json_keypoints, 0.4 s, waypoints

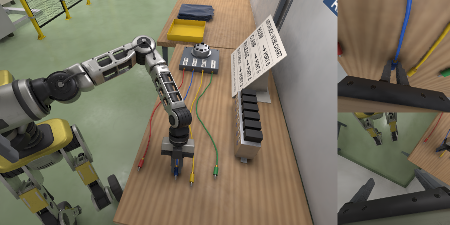R 335 65 391, 0 0 -100, 0 100 0, 110. L 367 445 18, 33 -27 -90, 62 78 0, 14. Base. Camera 605 272 665, -57 34 -75, 53 85 -1
{"right": {"points": [335.3, 64.8, 511.4, 335.2, -0.2, 391.4, 335.2, 129.8, 391.4]}, "left": {"points": [327.2, 477.0, 126.8, 377.7, 458.2, 18.2, 356.4, 431.4, 18.4]}, "base": [0.0, 0.0, 0.000]}

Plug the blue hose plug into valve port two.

{"left": {"points": [308.4, 505.0, 153.7, 357.7, 488.2, 45.1, 347.7, 470.6, 45.2]}, "base": [-0.2, -0.1, 0.000]}
